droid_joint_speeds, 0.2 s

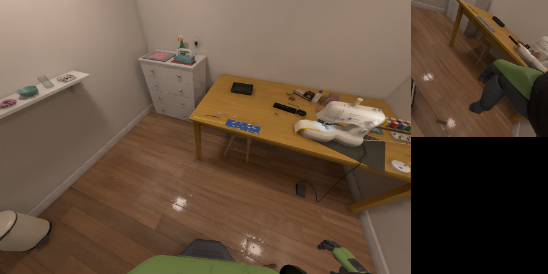R joints -56 61 81 15 57, 172 -501 829, -1 3 -100, 99 11 -1, 66, tips 15 8 125, 21 89 125, 4 89 125, -13 89 122. Torso joints 846. Base. Head 5 48. Camera 129 6 1600, 67 6 -74, 9 -100 0

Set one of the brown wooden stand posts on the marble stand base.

[-0.06, -0.16, -0.30, 0.39, -0.42, 0.30, 0.000, -0.027, 0.000, 0.000, 0.000, 0.000, 0.000, 0.000, 0.000, 0.000, 0.000, 0.000, 0.000, 0.000, 0.000, 0.00, 0.00, 0.00]
